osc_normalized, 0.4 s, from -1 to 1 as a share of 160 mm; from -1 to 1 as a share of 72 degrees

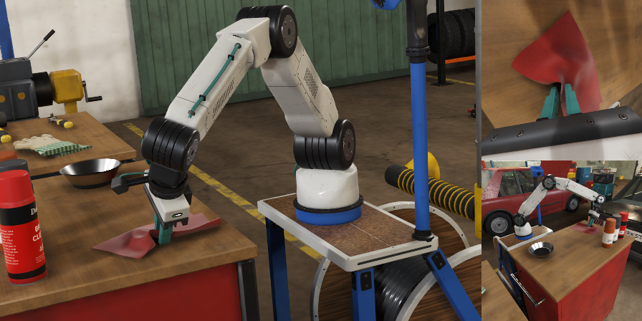R 767 324 1005, 3 -50 -87, 5 -86 50, 14. Camera 1098 1668 1493, -34 -91 -25, -93 37 -9

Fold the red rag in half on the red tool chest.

[-0.012, 0.045, 0.117, 0.015, 0.001, 0.000, 0.74]
